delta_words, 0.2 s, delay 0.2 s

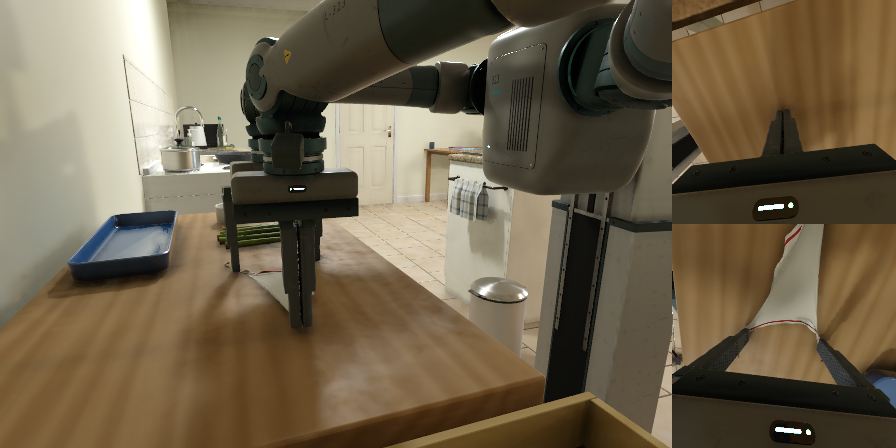R -106 221 649, 0 100 -1, -94 0 -35, 127. L -45 214 424, 0 100 1, -98 0 -20, 2. Base. Camera 235, 0 24 97, 100 2 0

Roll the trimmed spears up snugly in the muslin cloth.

R down 5 away 2 tipaway 0 open 1 L right 2 near 9 tipaway 0 open 1 B500500500
